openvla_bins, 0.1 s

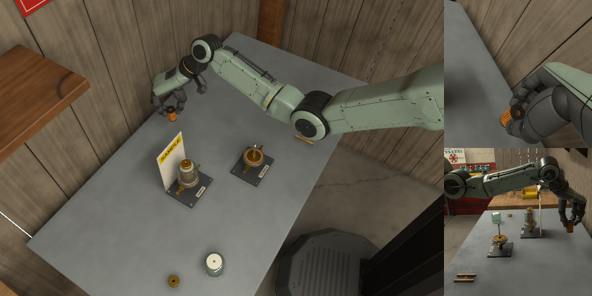R -164 -124 1129, 0 57 82, -100 -1 1, 22, tips 20 36 149, 31 77 150, 8 76 149, -13 52 67. Camera 974, 0 -57 -82

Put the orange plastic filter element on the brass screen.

128 127 127 128 128 128 15 128 128 128 128 127 127 128 128 128 128 128 128
